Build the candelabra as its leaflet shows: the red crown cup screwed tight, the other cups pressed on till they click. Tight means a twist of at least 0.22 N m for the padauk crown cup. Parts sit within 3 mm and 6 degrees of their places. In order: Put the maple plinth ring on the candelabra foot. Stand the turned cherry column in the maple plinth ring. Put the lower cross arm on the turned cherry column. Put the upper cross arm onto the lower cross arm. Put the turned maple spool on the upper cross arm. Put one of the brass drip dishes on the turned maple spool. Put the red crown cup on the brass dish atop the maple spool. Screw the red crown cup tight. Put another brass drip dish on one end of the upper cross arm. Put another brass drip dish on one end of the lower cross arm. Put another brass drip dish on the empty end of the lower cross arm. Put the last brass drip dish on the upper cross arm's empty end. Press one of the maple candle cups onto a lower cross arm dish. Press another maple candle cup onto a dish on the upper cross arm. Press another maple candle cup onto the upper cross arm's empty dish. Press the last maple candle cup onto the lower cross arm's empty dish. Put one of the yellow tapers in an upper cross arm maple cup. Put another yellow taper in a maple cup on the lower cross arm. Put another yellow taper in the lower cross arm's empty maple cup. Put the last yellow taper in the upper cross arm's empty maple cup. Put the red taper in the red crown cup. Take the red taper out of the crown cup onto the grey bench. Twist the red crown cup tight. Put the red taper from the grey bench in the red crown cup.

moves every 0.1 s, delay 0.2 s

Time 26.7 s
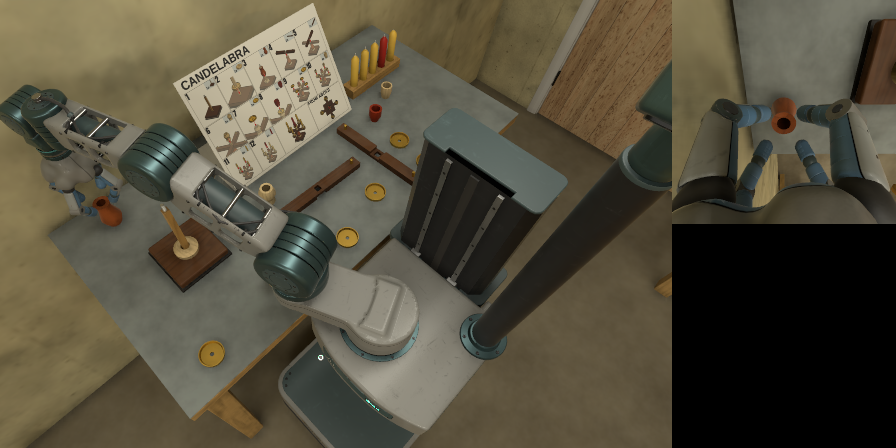C559 R367711392500600500500500400054t500464658i536500658m500536658r464500658e432641361

R500508500
Rt500505500i495500500m500495500r506500500
Rt500505500i495500500m500495500r506500500
Rt500505500i495500500m500495500r506500500
Rt500505500i495500500m500495500r506500500
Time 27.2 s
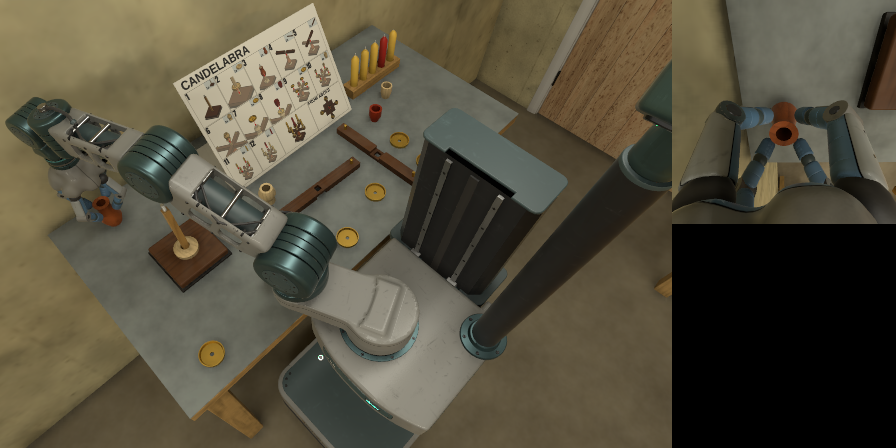C559 R367716392500600500500500400043t500469658i531500658m500532658r469500658e432642361

Rt500505500i495500500m500495500r506500500
Rt500505500i495500500m500495500r506500500
Rt500506500i499500500m500495500r503500500
Rt500503499i495500498m500496498r505500498
Rt500507496i488500494m500489494r512500494
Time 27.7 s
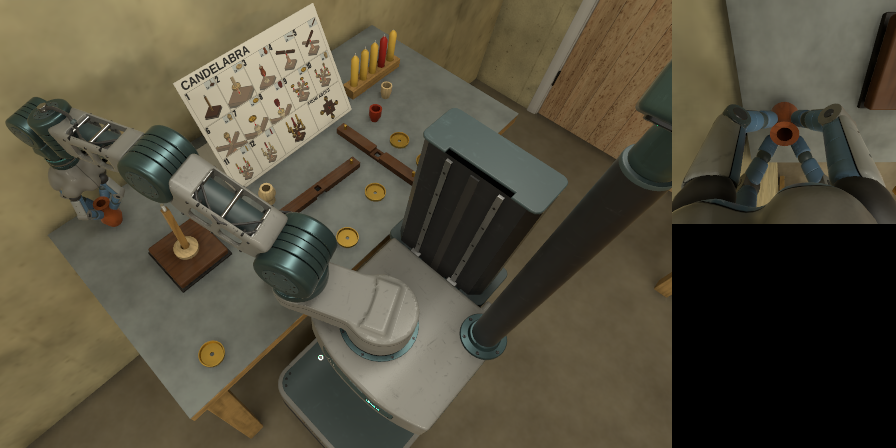C559 R367716392500600500500500400030t500476658i526500658m500525658r476500658e432642361

Rt500510494i481500491m500482491r518500491
R500499500t500511494i481500491m500481491r519500490
R501489499r518500491
R504478497
R512468491500502500500
